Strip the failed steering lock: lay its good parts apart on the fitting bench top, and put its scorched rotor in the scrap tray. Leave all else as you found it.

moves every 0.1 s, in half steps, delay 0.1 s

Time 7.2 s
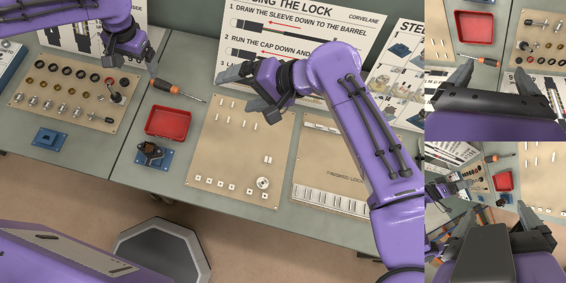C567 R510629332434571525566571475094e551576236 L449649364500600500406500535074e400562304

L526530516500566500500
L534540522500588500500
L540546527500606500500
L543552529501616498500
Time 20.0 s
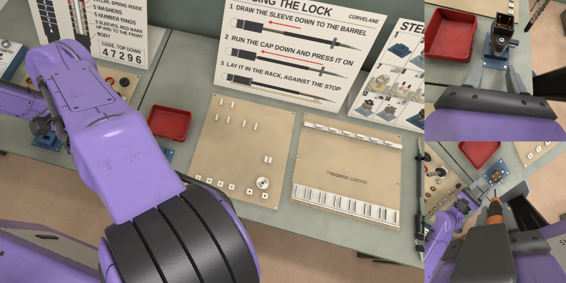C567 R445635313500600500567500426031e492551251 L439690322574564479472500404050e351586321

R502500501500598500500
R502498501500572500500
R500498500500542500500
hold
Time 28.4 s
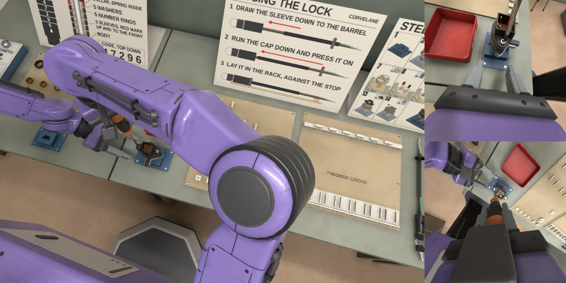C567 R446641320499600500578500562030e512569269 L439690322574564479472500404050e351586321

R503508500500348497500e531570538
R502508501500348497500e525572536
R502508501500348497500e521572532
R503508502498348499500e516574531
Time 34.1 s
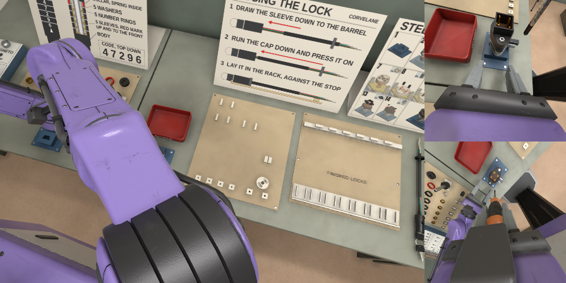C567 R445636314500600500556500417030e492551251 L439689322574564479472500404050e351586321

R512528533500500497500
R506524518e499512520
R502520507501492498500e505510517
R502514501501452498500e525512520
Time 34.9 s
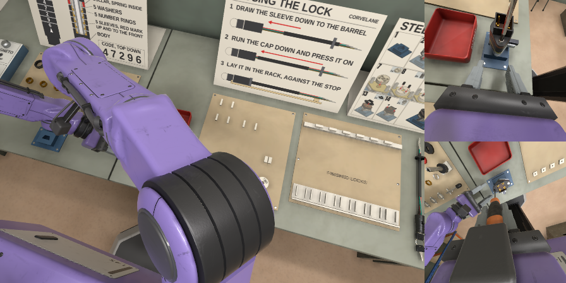C567 R447641320501600502591499458030e497557259 L439689322574564479472500404050e351586321

R500506500498356499500
R500506500498356499500
R500506500498362499500e554554538
R500506500499402502500
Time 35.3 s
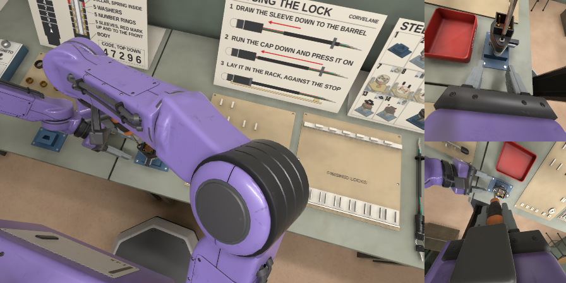C567 R447641320500600503591498541030e507564265 L439690322574564479472500404050e351586321

R500506500499448502500
hold
hold
R501506498
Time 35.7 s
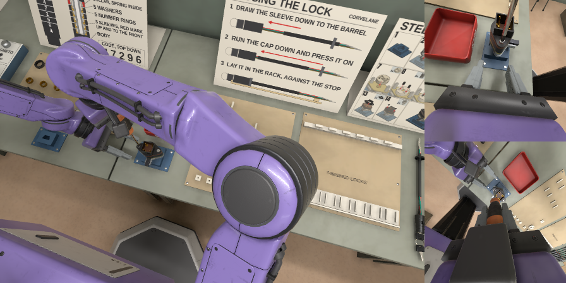C567 R447641320499600502573499568030e512569269 L439690322574564479472500404050e351586321

R501506498498492499500
R501506498498452499500
R501506498500408497500e524542524
R501506498500374497500
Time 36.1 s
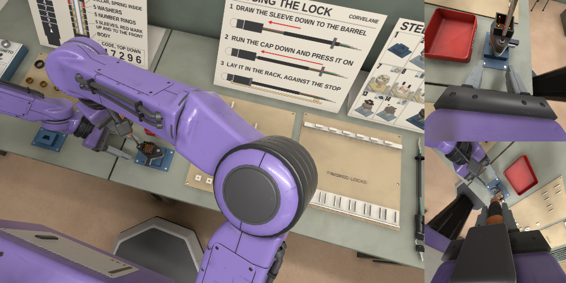C567 R446641320499600502562499578030e513570269 L439690322574564479472500404050e351586321

R501506498498362499500
R501506498498358499500e528568532
R501506498500356500500
R501506498500356500500e520572529
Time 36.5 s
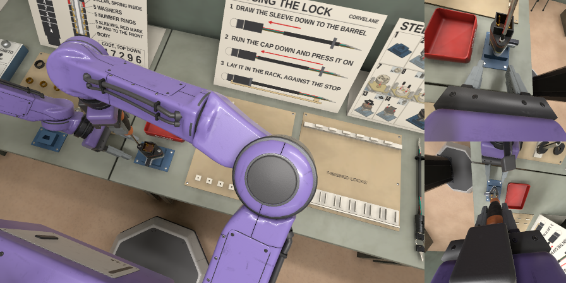C567 R446641320498600501487499599030e518579274 L439689322574564479472500404050e351586321

R501506498498356499500
R501506498498358499500e504570527
R501506498498358499500
R501506498500356500500e501568521
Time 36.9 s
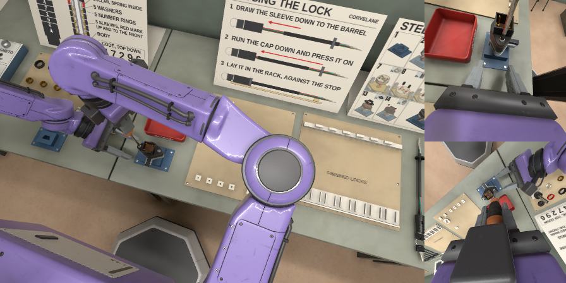C567 R446641320498600499417499555030e520590279 L439690322574564479472500404050e351586321

R501506498500356500500
R501506498500356500500e492570519
R503506500500358500500
R503506500498358499500e489568514
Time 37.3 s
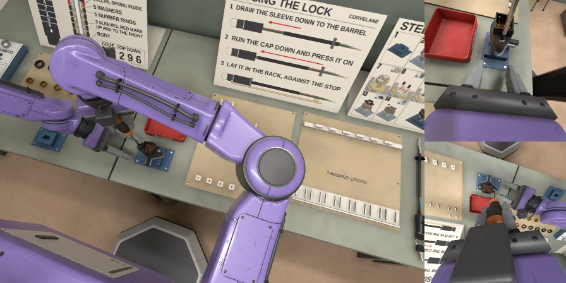C567 R446641319499600499404499473030e520601282 L439689322574564479472500404050e351586321

R503506500498364499500
R502506501500404500500
R502506501500448500500
hold
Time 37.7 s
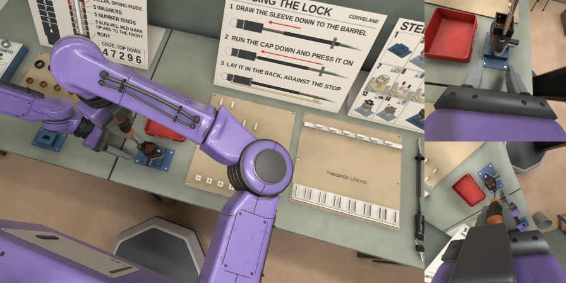C567 R447641319500600499443499418030e518611284 L439690322574564479472500404050e351586320

hold
hold
hold
R500498500
R500492500498508499500
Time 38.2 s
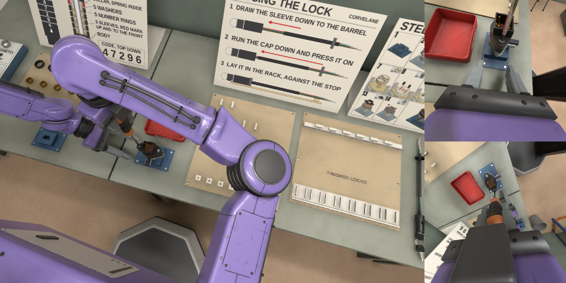C567 R447641319500600499447499415030e518612284 L439690322574564479472500404050e351586320

R500490500498550499500e502472497
R498492499500598500500e508460493
R498496499502632501500e512444489
R498498499502644501500
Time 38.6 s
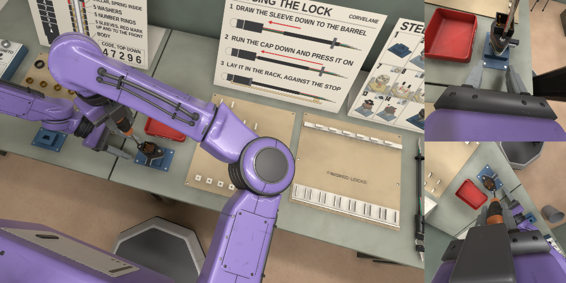C567 R447640319500600498421499439030e518608284 L439690322574564479472500404050e351586321

R500498500502648501500e512434482
R500498500500648500500
R500498500500650500500e502436478
R499498502500650500500
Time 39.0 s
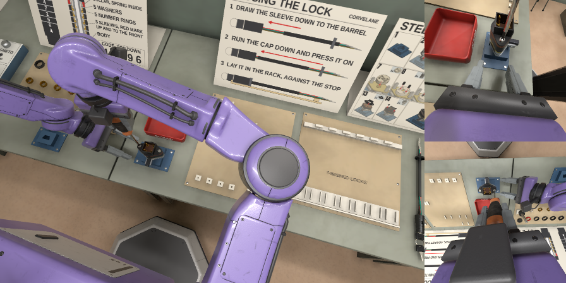C567 R446640319499600499403499523030e520597281 L439690322574564479472500404050e351586321

R499498502499650502500e494434475
R500498503500648500500
R502498501500648500500e486436473
R502498501500648500500
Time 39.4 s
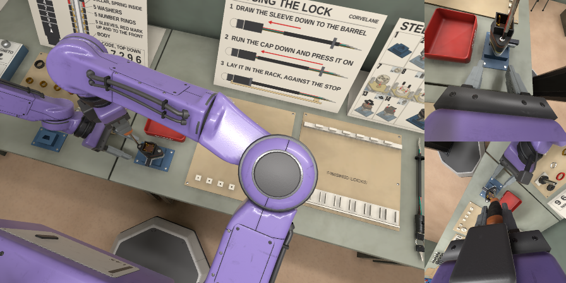C567 R446640320498600500457499590030e519585277 L439690322574564479472500404050e351586321

R500498500500650500500e474436469
R502498501500650500500
R503500500500650500500e462438464
R503500500500650500500
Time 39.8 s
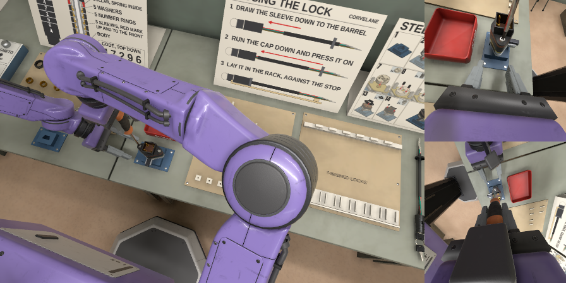C567 R446640320499600502544499590030e515573271 L439690322574564479472500404050e351586321

R503498500500648500500e453444463
R502498501500648500500
R500498500500648500500e443452462
R503498500500650500500
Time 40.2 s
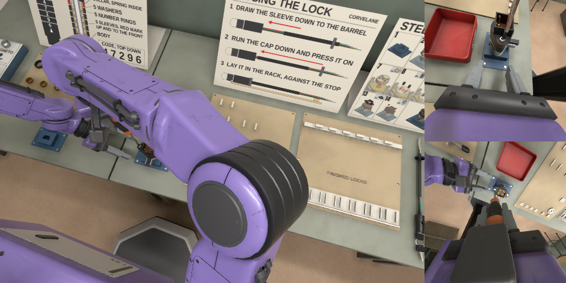C567 R447640320501600501598499522030e507563265 L439690322574564479472500404050e351586321

R501498498502650501500
R501500498500642500500e436468462
R501506498500600500500
R500510500500542500500
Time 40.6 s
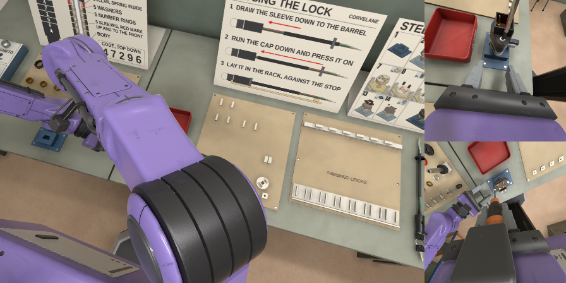C567 R447640320502600500575499434030e493555257 L439690322574564479472500404050e351586321

R502510501500466500500
R500506500500404500500e547522527
R500504500500368500500
R500504500500352500500
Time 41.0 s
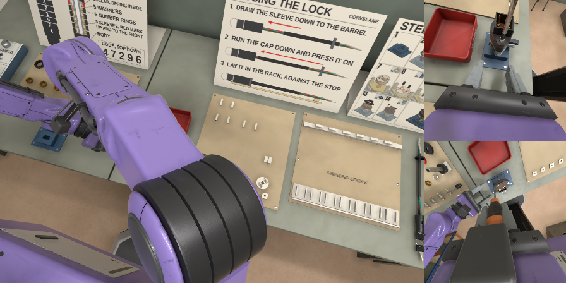C567 R447641320502600501590499457030e495556258 L439690322574564479472500404050e351586321

R500504500500350500500e569548545
R500504500498348499500
R499504502498348499500
R500504500498348499500e553564542
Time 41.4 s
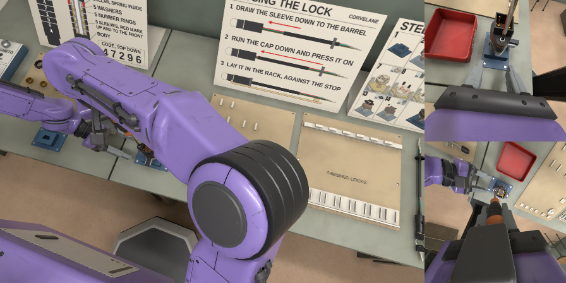C567 R447641320500600503585498553030e509565266 L439690322574564479472500404050e351586321

R498504499499348502500
R500504500499348502500e546572539
R500504500497348500500
R501504498498348499500e530574536
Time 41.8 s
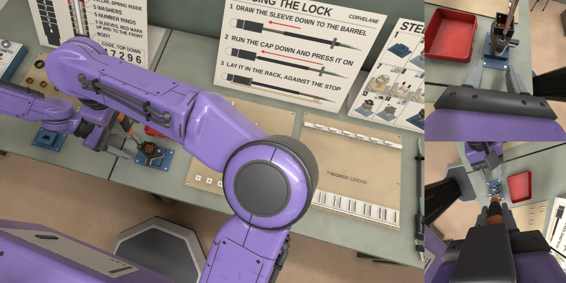C567 R446641320498600502523499597030e515573271 L439690322574564479472500404050e351586321

R500504497500348500500
R501504498500348500500e521576532
R501504498500348500500
R501504498500348500500e506574528
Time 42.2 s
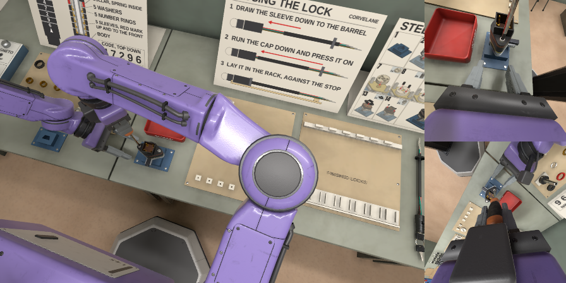C567 R446641320498600500438499578030e520585277 L439690322574564479472500404050e351586321

R501504498500348500500
R503504500498348499500e500574523
R503504500498348499500
R502504501500348500500e492574519
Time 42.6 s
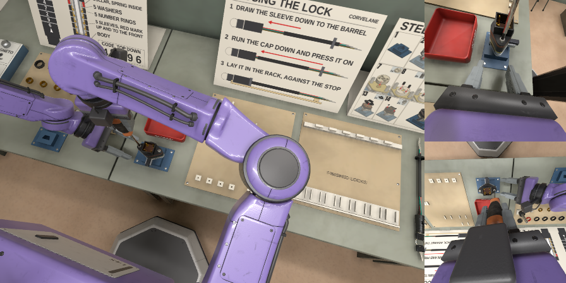C567 R446641319499600499400499500030e521596281 L439690322574564479472500404050e351586321

R502504501500348500500
R503504502500356500500e486566514
R503504502500398500500
R502504501500446500500
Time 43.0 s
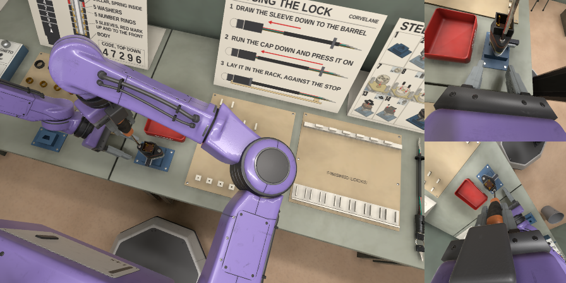C567 R447641319501600499435499424030e519607284 L439690322574564479472500404050e351586321

hold
hold
hold
R502498501
R502492501500506500500
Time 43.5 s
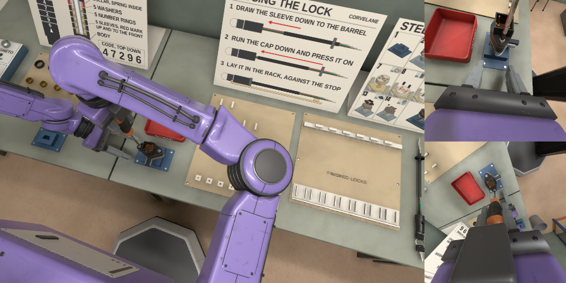C567 R447641319501600499447499415030e518610284 L439690322574564479472500404050e351586321

R500490500500548500500e502474497
R500492500500598500500e509458492
R500496500500632500500e514442486
R499498502502646501500
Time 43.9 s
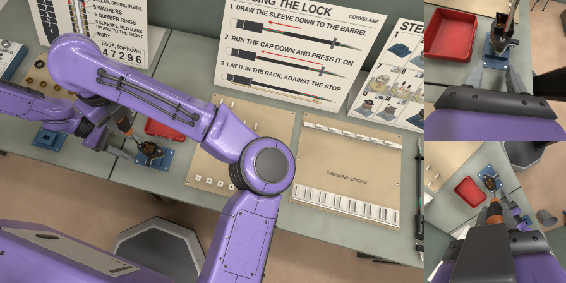C567 R447640319501600498428499431030e519607284 L439690322574564479472500404050e351586321

R499498502502648501500e507434482
R499498502500650500500
R500498500499648502500e502436478
R500498500500648500500
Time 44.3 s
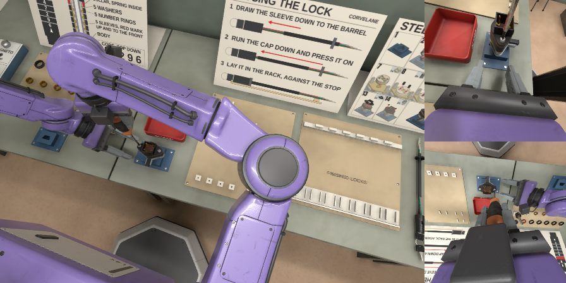C567 R446640320499600499401499512030e520595281 L439690322574564479472500404050e351586321

R500498500500648500500e494436475
R502498501500650500500
R500500503500650500500e482436471
R500498503500650500500
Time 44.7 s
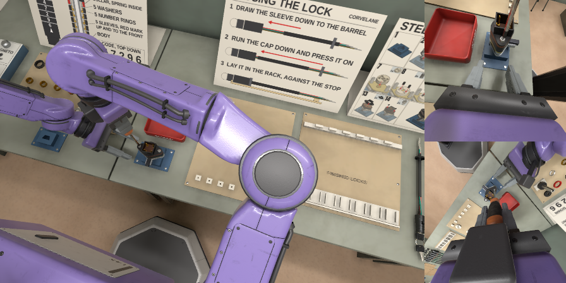C567 R446640320498600500447499585030e519584276 L439690322574564479472500404050e351586321

R500498500500648500500e472436468
R502498501500648500500
R503500500500650500500e462440464
R502498501500650500500
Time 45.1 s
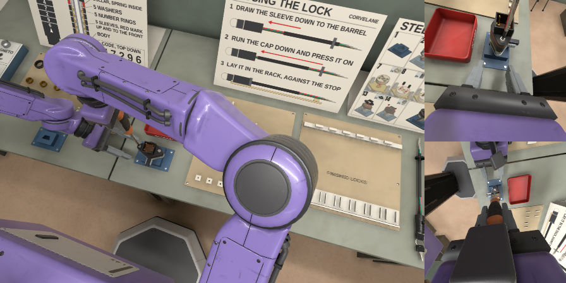C567 R446640320499600501533499594030e514572271 L439690322574564479472500404050e351586321

R503498500500650500500e450444463
R501498498500648500500
R501498498500648500500e442454461
R501498498500650500500
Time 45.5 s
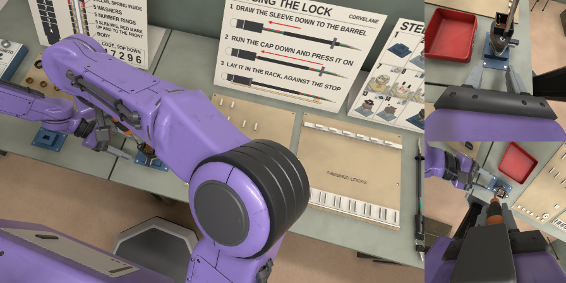C567 R447640320501600501595499532030e506562264 L439690322574564479472500404050e351586321

R502498501500650500500e433464462
R502500501503642500500
R500506500503598500500
R501512498500542500500
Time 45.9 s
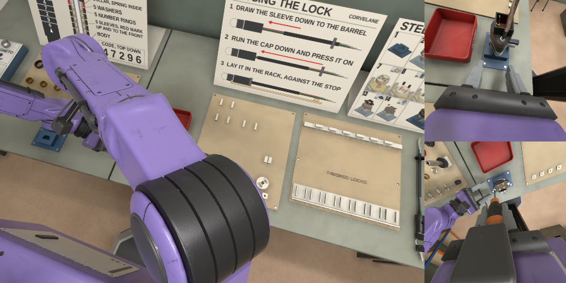C567 R447640320501600501585499447030e494555257 L439690322574564479472500404050e351586321

R501510498500466500500
R502506501500406500500e549522529
R500504500500368500500
R500504503499352502500
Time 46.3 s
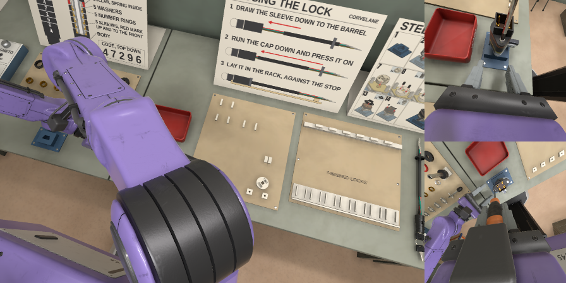C567 R447641320502600502590499457030e497556259 L439690322574564479472500404050e351586321

R499504502497348500500e572548545
R499504502498348499500
R500504500500348500500e563558543
R498504499500348500500
